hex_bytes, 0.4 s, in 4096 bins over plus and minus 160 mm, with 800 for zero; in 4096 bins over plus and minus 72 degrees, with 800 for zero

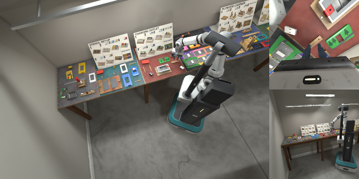R 332 1159 906, 0 100 1, -93 0 37, 25. Base. Camera 1226, -8 90 43, 100 9 0

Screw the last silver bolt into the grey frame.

71E7389597FF80276FC6E800800800
